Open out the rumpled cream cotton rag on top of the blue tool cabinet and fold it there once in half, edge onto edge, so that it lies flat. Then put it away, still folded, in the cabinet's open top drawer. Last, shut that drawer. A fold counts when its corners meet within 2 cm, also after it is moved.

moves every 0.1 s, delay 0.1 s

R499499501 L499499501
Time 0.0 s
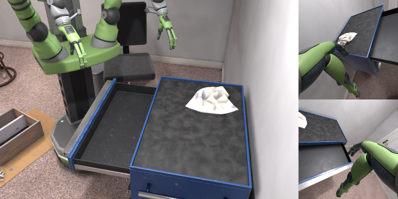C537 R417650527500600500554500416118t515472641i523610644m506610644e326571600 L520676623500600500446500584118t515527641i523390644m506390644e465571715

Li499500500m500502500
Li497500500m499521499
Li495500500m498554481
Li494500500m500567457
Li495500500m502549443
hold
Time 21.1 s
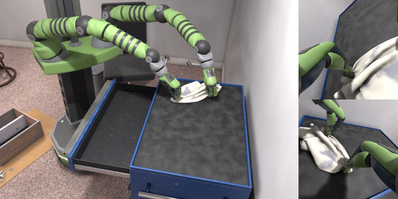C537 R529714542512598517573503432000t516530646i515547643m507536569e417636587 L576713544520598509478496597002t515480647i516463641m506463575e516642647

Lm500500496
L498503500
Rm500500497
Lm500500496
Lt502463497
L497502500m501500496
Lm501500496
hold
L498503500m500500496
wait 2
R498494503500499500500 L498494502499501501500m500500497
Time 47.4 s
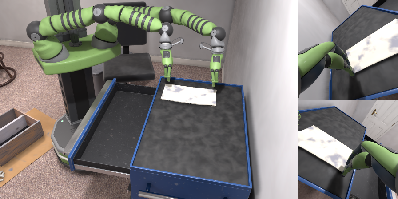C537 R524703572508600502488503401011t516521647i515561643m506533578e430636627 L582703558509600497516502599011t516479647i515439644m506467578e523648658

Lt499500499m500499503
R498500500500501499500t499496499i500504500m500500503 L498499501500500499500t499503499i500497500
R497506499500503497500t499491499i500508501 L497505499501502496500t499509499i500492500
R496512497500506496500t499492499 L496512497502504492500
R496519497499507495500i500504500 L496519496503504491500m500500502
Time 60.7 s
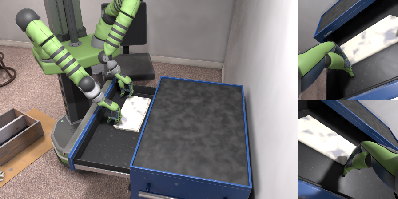C537 R449739522497600501598503479011t517521647i515561643m506533579e363616552 L461739579497600501402496521011t516479647i515439644m506467580e479609629

R499486501 L500486501
R500471501 L500471501
R500454501 L499454500
R496443503 L499443502
R489439505 L500437504
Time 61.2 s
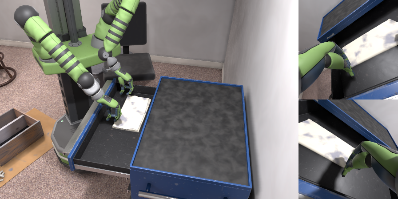C537 R449729522497600500598503479011t517521647i515561644m506533579e360608556 L461729579496600500402496521011t516479647i515439644m506467580e478600637

R476449510 L502441508
R460465515 L502450510e499474536
R446482520500500499500 L502461512e500480531
R440493522t499500499m500501503 L502469513t499500499m500500501e500484526
R438498522500500498500 L502473513e499485524
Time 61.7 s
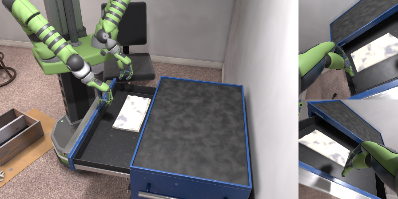C537 R431712528498600500598502479010t517522647i515561644m506533579e342595564 L462705583496600500402496521010t516478647i515439644m506467580e477587653

R439500522 L502475513m500500502
R444500521 L502478513t499502499
R451500519 L502480511
R462500515500500499500 L502485510
R472500511 L502489507
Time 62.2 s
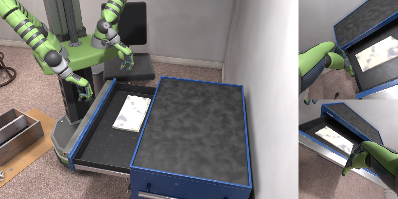C537 R410712536499600500598501479008t517524647i515561644m506534580e321591569 L463696588496600500402496521008t516476647i515439644m506467581e476582662

R482500507 L501493505
R491499504
Rt499497498
Rm499500502
L500499501m500499502
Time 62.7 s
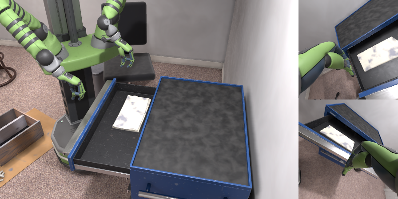C537 R404712538500600500598500479007t517526647i515561644m506534580e316590570 L463694589496600501402496521008t516476647i515439644m506467581e476581664

hold
R500505501t498501498i500495500 Lt500508498i500496500
R500514501t498501498 Lt500514498i500490500m500500501
R499529501i500495500m501500501 Lt499519497i499485500
R499544501t499497499i500495500 Lt499522496i500483500
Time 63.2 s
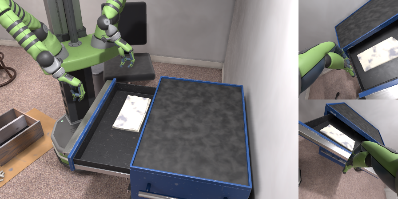C537 R403717538500600500598500479000t517533646i515557644m506534582e317593567 L463694589496600501402496521020t517483647i515429644m506466582e476581664

R502553501m500500501 Lt499519496i500487500
R507554500
R514543498t498496499
R521528497 Lt499507498
R524513496t498496500 Lm500500499
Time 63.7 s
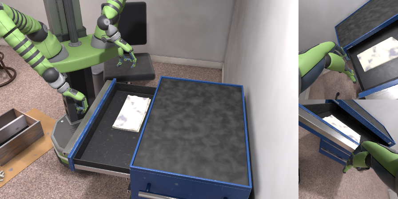C537 R409738537500600500598500479000t517532646i516553644m506534582e326606554 L463694589496600501402496521041t517498645i515417644m506466582e476581664

R524504496 Lt499505498
R527500495 Lt499504499
R535499494 Lm501500499
R543498492i499503501 Lt499503499
R550498491
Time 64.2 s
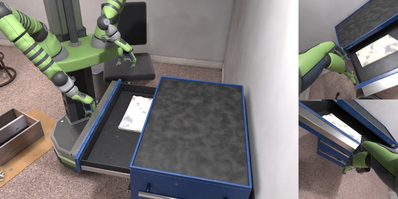C537 R420739534501600500598499479000t516530646i516551644m506534582e337609552 L463694589497600501402496521045t516501645i515417644m507466581e476581664

R553498490 Lt499501500
R554498490i499503500
R554498490
R554498490i500504500
R554498490
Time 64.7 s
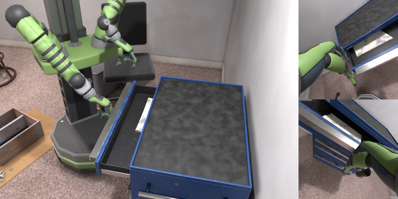C537 R443739529500600500598500479000t516530646i515552643m506534582e357613552 L463694589496600501402496521045t516502645i515417644m507466581e476581664

R554498490
R552497491
R549497491
R543497492
R537497494i499503501
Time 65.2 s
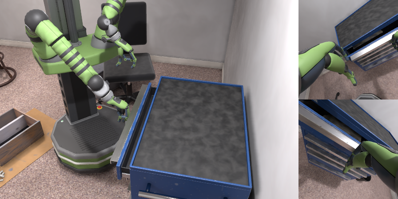C537 R464739525500600500598500479000t516530646i516554643m506534582e374619555 L464694589496600501402496521045t515502645i515417644m507466581e476581664

R529497495
R522498497
R514498498
Ri500501501
R502498500i501499500m499500500
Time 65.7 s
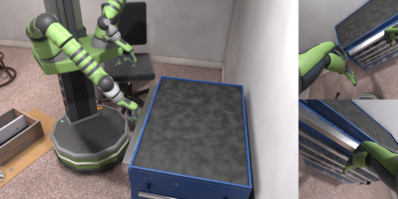C537 R474738523500600500598500479000t516530646i515556644m506534583e381622557 L464694589496600501402496521045t515502645i515417644m507466581e476581664

hold
Ri501498499
Rm499500500
Rt499499500
hold
R498499500
hold
Ri501500500
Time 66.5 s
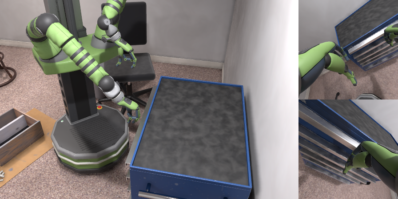C537 R474738523500600500598500479000t516529646i517553644m504534582e381622557 L464694589496600501402496521045t515502645i515417644m507466581e476581664

hold
L499499501
Ri499500500
R500499501
R502499501
R504499500
R506499500i501500500
R507499499
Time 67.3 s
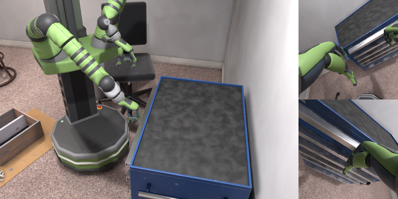C537 R475739523500600500598500479000t516529646i517553644m504534582e382623557 L463694589496600501402496521045t515502645i515417644m507466581e476581664

R507498499m499500500
R506499499
R506499499
R506499499
R500499501i499503501
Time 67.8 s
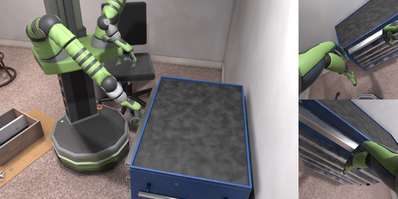C537 R477738522500600500598499479000t515529646i518550643m503533582e384625558 L463694589496600501402496521045t515502645i515417644m507466581e476581664

hold
R498499501i498505501
Ri498504501
hold
R500499499
Ri501501500m499500500
R495497501t499494501i501507500
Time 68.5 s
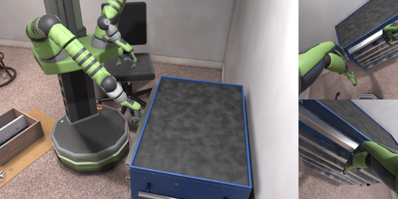C537 R477739522500600500598499479000t515529646i517553644m503534582e384624558 L463694589496600501402496521045t515502645i515417644m507466581e476581664

R486495504t499488500i501514499
R473489507t500483500i502519500m499500500
R462483509t500482499i502517500
R457476510501501501500t500482498i502515500
R459469509t500486498i499512500m501500500
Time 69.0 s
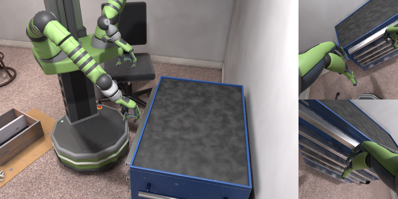C537 R468735524500600499598499479030t515509646i520574644m502534582e374616557 L463694589496600501402496521045t515502645i515417644m507466581e476581664

R465461508i497507500
R471456507m502500499
R477454506
R482457505t500499500i499500500
R486464504m501500500
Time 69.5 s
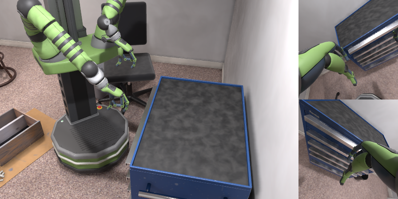C537 R454717527500600500598500478045t515499645i517583644m504534581e361600563 L463694589496600501402496521045t515502645i515417644m507466581e476581664

R490473503m501500500
R493482502i499500500m501500500
Rm501500500
Rm501500500
hold
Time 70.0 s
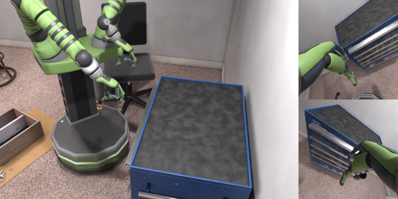C537 R450708528500600501598501478046t515498645i515583644m506534581e357596566 L463694589496600501402496521045t515502645i515417644m507466581e476581664

hold
hold
hold
R500499501
R501499501
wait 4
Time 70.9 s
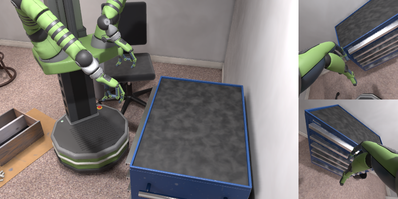C537 R451708528499600501598501478046t515498645i515583644m506534581e358596566 L463694589496600501402496521045t515502645i515417644m507466581e476581664

hold
hold
hold
hold
hold
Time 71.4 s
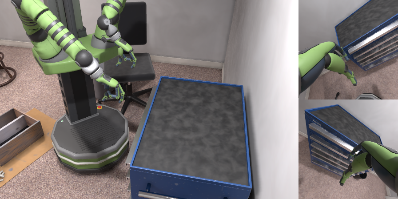C537 R451708528500600501598501478046t515498645i515583644m506534581e358596566 L463694589496600501402496521045t515502645i515417644m507466581e476581664

hold
hold
hold
hold
hold
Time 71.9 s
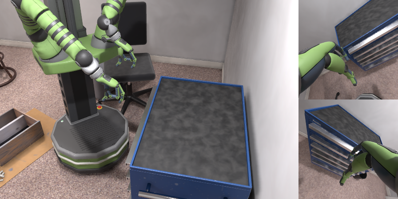C537 R451708528500600501598501478046t515498645i515583644m506534581e358596566 L463694589496600501402496521045t515502645i515417644m507466581e476581664

done
